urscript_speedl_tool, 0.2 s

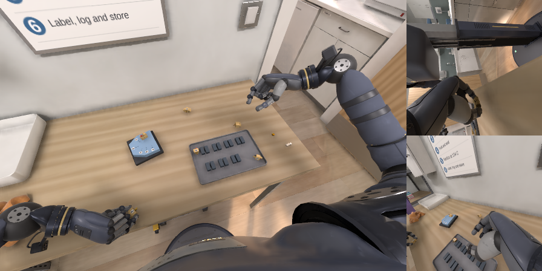R 162 351 374, -62 63 -46, -60 -1 80, 11, tips 15 28 124, 15 66 126, 7 44 74, -10 40 66, -21 39 60. L -213 517 88, 52 63 58, -75 0 66, 8, tips 15 -30 125, 15 -64 126, 7 -44 68, -10 -41 60, -22 -40 54. Base. Camera 551, 0 81 58, 100 0 0

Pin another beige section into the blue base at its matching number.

speedl(in_tool([0.000, 0.000, 0.000, 0.00, 0.00, 0.00]), a=5) # right
rq_move(226) # right
set_thumb([0.000, 0.000, 0.000]) # right
set_index([0.000, 0.000, 0.000]) # right
set_middle([0.000, 0.000, 0.000]) # right
set_ring([0.000, 0.000, 0.000]) # right
set_little([0.000, 0.000, 0.000]) # right
speedl(in_tool([-0.018, 0.002, -0.014, 0.00, 0.00, 0.00]), a=5) # left
rq_move(255) # left
set_thumb([0.000, 0.000, 0.000]) # left
set_index([0.000, 0.000, 0.000]) # left
set_middle([0.000, 0.000, 0.000]) # left
set_ring([0.000, 0.000, 0.000]) # left
set_little([0.000, 0.000, 0.000]) # left
set_base([0.000, 0.000, 0.00])
